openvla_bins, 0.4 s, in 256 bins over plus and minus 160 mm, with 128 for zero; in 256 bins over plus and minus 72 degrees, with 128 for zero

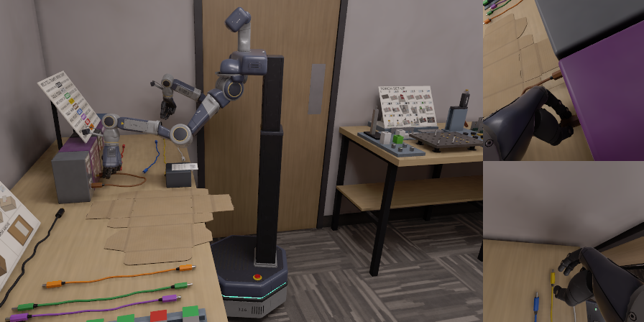R -483 -273 2214, -30 95 6, 21 1 98, 28, tips 15 25 124, 24 69 125, 6 68 125, -10 40 66, -21 39 59. L -593 60 1569, -31 72 62, -31 -70 65, 14, tips 14 -23 125, 24 -51 126, 8 -53 127, -11 -43 56, -22 -42 51. Base. Camera 667, 2 -94 -35

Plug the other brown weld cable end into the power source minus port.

128 128 128 128 128 128 77 128 128 128 128 128 128 128 128 128 128 128 128 128 128 128 125 128 127 128 128 128 0 128 128 128 128 128 128 128 128 128 128 128 128 128 128 128 128 128 128
